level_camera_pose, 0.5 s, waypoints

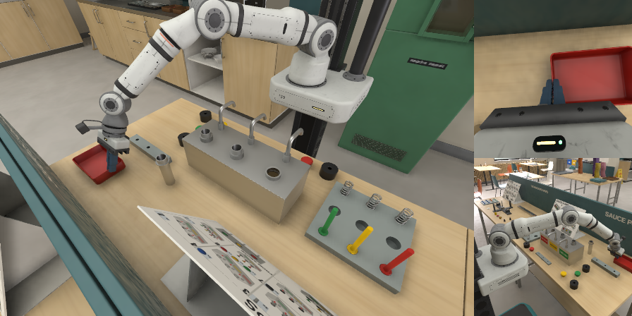R -437 520 494, -29 88 -37, -79 0 61, 2. Base. Camera 556, -1 70 72, 100 2 0
R391630374471588463421500561002 B500500500

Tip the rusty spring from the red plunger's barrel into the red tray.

R396630372471588463422500562000
